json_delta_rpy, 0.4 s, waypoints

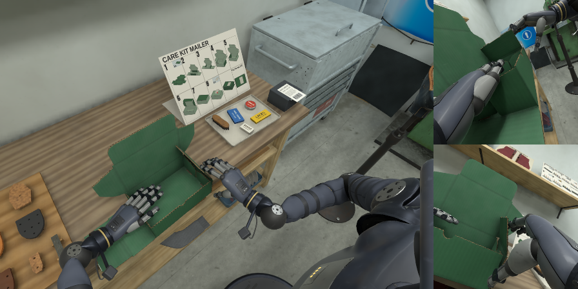R 478 -91 919, 79 18 -58, 60 -6 80, 96, tips 15 -12 123, 21 102 125, 4 105 125, -13 105 122, -28 103 103. L 542 113 833, -5 -61 -79, -22 78 -59, 28, tips 52 -105 74, 27 -143 97, 4 -153 102, -17 -145 98, -40 -123 85. Base. Camera 205 178 1578, 44 -46 -78, -69 -72 4

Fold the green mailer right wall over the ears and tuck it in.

{"right": {"position": {"x": 31.2, "y": 18.0, "z": -6.4}, "rotation": {"roll": 0.3, "pitch": 6.7, "yaw": 12.3}, "grip": 0.99, "thumb": {"thumb_x": 0.0, "thumb_y": 0.8, "thumb_z": 0.7}, "index": {"index_x": 0.9, "index_y": -6.4, "index_z": 1.5}, "middle": {"middle_x": 0.0, "middle_y": -0.4, "middle_z": 0.0}, "ring": {"ring_x": -0.1, "ring_y": -0.2, "ring_z": 0.0}, "little": {"little_x": 0.2, "little_y": 0.4, "little_z": 0.2}}, "left": {"position": {"x": -1.7, "y": 0.2, "z": -19.8}, "rotation": {"roll": -0.1, "pitch": 3.2, "yaw": 0.0}, "grip": 0.30, "thumb": {"thumb_x": 2.0, "thumb_y": 1.0, "thumb_z": 1.0}, "index": {"index_x": 0.1, "index_y": 0.0, "index_z": 0.0}, "middle": {"middle_x": -0.1, "middle_y": -0.1, "middle_z": -0.2}, "ring": {"ring_x": -0.1, "ring_y": -0.1, "ring_z": -0.2}, "little": {"little_x": -2.7, "little_y": 4.0, "little_z": 4.1}}}
